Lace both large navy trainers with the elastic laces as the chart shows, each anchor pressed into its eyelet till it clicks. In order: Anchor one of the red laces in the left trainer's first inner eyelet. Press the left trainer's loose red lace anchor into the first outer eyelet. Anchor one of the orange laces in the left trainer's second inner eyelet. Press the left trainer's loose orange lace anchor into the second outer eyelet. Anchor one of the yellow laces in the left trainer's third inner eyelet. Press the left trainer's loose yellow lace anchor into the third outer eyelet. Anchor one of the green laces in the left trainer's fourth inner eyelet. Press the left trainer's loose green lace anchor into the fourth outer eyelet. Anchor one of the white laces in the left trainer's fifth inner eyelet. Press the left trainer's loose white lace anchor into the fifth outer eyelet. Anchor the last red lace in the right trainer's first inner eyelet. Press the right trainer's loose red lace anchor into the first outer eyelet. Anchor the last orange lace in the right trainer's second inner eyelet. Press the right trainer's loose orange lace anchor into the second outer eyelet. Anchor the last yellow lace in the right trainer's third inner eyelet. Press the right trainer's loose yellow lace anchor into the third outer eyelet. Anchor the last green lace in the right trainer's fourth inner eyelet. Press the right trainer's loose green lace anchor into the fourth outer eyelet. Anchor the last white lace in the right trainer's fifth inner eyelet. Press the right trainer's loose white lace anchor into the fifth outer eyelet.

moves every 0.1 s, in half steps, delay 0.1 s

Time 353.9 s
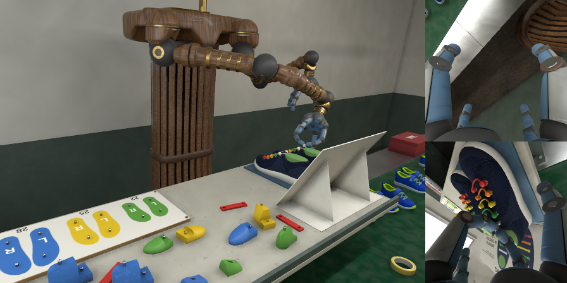C518 R611609591457570443578497437005t500488663i619500675m499512663r381500675e554522587 L639585703500600500421500438196t500610679i610500679m500390679r390500679e581557777

R498500504i503500498r497500498
R498500504i502500499r498500499
R498502504i502500499r498500499
R499502503i502500499r498500499
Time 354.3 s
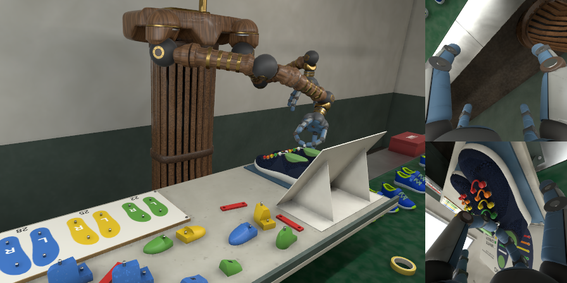C518 R611610591457570443578497437005t500488663i623500673m500512663r377500673e554523588 L639585703500600500421500438196t500610679i610500679m500390679r390500679e581557777

hold
hold
hold
Rt500506495i503500499m501491493r497500499
